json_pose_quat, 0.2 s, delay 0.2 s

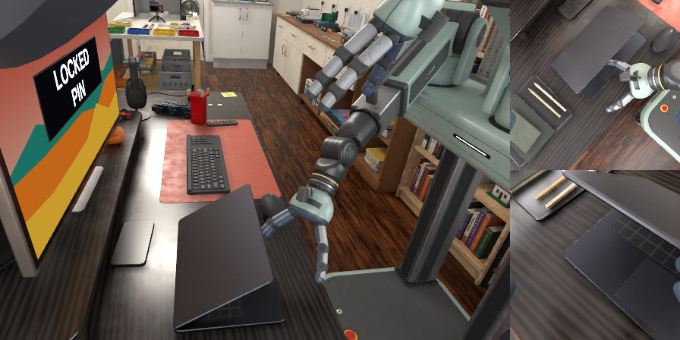R 531 215 86, 52 51 -69, 70 -71 0, 126, tips 0 -75 146, 12 73 147, -12 74 147. L 499 266 442, 35 -25 -90, -76 -64 -12, 126, tips 0 75 145, 12 -74 147, -12 -74 147. Camera 713 703 578, -18 -85 -50, -98 17 7
{"right": {"position": [0.531, 0.215, 0.086], "rotation": [0.151, -0.851, -0.347, -0.365], "gripper": 0.126, "thumb": [0.000, -0.075, 0.146], "index": [0.012, 0.073, 0.147], "middle": [-0.012, 0.074, 0.147]}, "left": {"position": [0.499, 0.266, 0.442], "rotation": [0.039, 0.878, -0.425, 0.217], "gripper": 0.126, "thumb": [0.000, 0.075, 0.145], "index": [0.012, -0.074, 0.147], "middle": [-0.012, -0.074, 0.147]}}

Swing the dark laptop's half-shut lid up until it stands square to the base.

{"right": {"position": [0.588, 0.215, 0.150], "rotation": [0.153, -0.846, -0.345, -0.377], "index": [0.012, 0.075, 0.146]}}
